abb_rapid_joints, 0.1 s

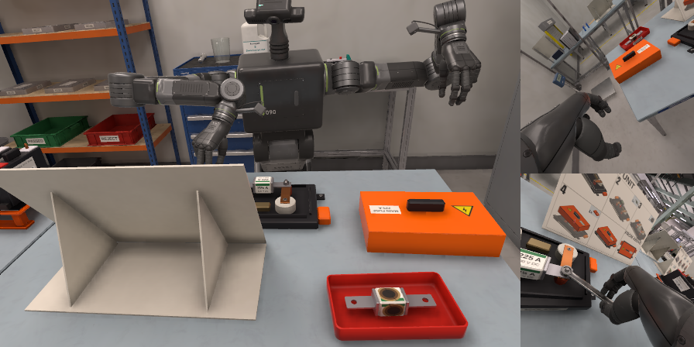R joints 116 45 -99 134 -120 108 -64, 446 -200 61, 12 -10 -99, 84 -53 15, 9, tips 15 38 122, 23 62 125, 6 62 125, -10 43 56, -22 42 51. L joints 129 100 -74 121 96 -97 22, 336 442 192, 0 0 -100, -100 0 0, 58, tips 15 -10 124, 24 -83 125, 7 -83 125, -10 -41 66, -21 -39 59. Torso joints 180. Base. Camera 1243 -34 467, -89 -5 -46, -1 100 -8
T_ROB_R: MoveAbsJ [115.7,44.6,-98.6,134.1,-119.8,107.6,-64.3], vmax, fine, tool0;
T_ROB_R: g_MoveTo 8.8;
T_ROB_R: Set_thumb [15.2,38.0,122.4];
T_ROB_R: Set_index [23.4,61.9,124.8];
T_ROB_R: Set_middle [5.5,61.7,125.2];
T_ROB_R: Set_ring [-10.2,42.8,56.1];
T_ROB_R: Set_little [-21.9,41.9,50.9];
T_ROB_L: MoveAbsJ [128.6,99.9,-73.6,121.0,95.5,-96.5,21.8], vmax, fine, tool0;
T_ROB_L: g_MoveTo 58.5;
T_ROB_L: Set_thumb [15.4,-9.7,124.3];
T_ROB_L: Set_index [24.2,-83.4,125.4];
T_ROB_L: Set_middle [6.8,-82.9,125.0];
T_ROB_L: Set_ring [-10.2,-40.6,66.3];
T_ROB_L: Set_little [-21.2,-39.5,59.1];
Set_torso [179.5];
Set_base [0.0,0.0,0.0];

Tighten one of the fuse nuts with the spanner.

T_ROB_R: MoveAbsJ [119.4,36.5,-102.8,131.8,-111.0,112.4,-49.4], vmax, fine, tool0;
T_ROB_R: g_MoveTo 0.0;
T_ROB_R: Set_thumb [15.3,50.7,118.0];
T_ROB_R: Set_index [22.3,51.6,121.7];
T_ROB_R: Set_middle [5.2,50.9,120.1];
T_ROB_R: Set_ring [-10.5,42.3,55.6];
T_ROB_R: Set_little [-21.5,41.9,51.0];
T_ROB_L: MoveAbsJ [128.4,100.1,-73.8,121.1,95.5,-96.2,21.7], vmax, fine, tool0;
T_ROB_L: g_MoveTo 58.9;
T_ROB_L: Set_thumb [15.5,-9.5,124.3];
T_ROB_L: Set_index [24.3,-83.9,125.4];
T_ROB_L: Set_ring [-10.3,-40.6,66.4];
T_ROB_L: Set_little [-20.9,-39.5,59.1];
Set_torso [180.7];
Set_base [0.0,0.2,0.0];
